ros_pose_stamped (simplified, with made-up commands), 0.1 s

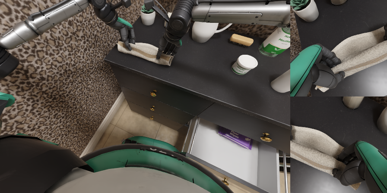R 517 61 885, -22 33 -92, 93 -22 -30, 6, tips 16 38 123, 21 59 125, 4 59 125, -13 60 122, -29 60 110. L 547 206 882, -32 -21 -92, -94 19 28, 5, tips 16 -40 123, 21 -59 125, 4 -60 125, -12 -64 121, -27 -58 109. Base. Head 14 55. Camera 132 17 1249, 42 14 -89, 24 -97 -4
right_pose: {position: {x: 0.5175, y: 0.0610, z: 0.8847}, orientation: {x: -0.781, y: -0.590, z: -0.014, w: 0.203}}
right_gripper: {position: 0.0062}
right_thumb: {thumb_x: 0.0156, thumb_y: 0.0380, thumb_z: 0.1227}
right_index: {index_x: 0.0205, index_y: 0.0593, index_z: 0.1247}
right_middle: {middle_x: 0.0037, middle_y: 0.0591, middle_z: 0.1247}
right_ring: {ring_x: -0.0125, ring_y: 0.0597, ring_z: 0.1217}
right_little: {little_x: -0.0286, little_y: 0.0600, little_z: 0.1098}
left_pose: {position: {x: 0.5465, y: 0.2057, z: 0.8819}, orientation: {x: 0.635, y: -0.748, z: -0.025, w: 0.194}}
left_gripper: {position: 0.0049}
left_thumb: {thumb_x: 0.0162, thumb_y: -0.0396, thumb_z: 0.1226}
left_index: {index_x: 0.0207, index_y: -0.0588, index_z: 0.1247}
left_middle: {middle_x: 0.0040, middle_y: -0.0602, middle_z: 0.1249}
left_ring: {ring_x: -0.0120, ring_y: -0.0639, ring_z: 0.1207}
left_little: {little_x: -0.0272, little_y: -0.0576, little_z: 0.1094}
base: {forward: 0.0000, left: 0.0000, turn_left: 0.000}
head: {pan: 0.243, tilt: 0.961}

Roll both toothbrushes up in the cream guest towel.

right_pose: {position: {x: 0.5193, y: 0.0604, z: 0.8860}, orientation: {x: -0.778, y: -0.580, z: 0.017, w: 0.240}}
right_gripper: {position: 0.0000}
right_thumb: {thumb_x: 0.0170, thumb_y: 0.0541, thumb_z: 0.1166}
right_index: {index_x: 0.0202, index_y: 0.0510, index_z: 0.1219}
right_middle: {middle_x: 0.0040, middle_y: 0.0550, middle_z: 0.1230}
right_ring: {ring_x: -0.0126, ring_y: 0.0573, ring_z: 0.1209}
right_little: {little_x: -0.0280, little_y: 0.0577, little_z: 0.1094}
left_pose: {position: {x: 0.5476, y: 0.2056, z: 0.8819}, orientation: {x: 0.634, y: -0.736, z: -0.064, w: 0.226}}
left_gripper: {position: 0.0004}
left_thumb: {thumb_x: 0.0162, thumb_y: -0.0486, thumb_z: 0.1196}
left_index: {index_x: 0.0207, index_y: -0.0527, index_z: 0.1232}
left_middle: {middle_x: 0.0040, middle_y: -0.0567, middle_z: 0.1239}
left_ring: {ring_x: -0.0127, ring_y: -0.0642, ring_z: 0.1207}
left_little: {little_x: -0.0272, little_y: -0.0575, little_z: 0.1094}
base: {forward: 0.0001, left: 0.0000, turn_left: 0.000}
head: {pan: 0.242, tilt: 0.959}
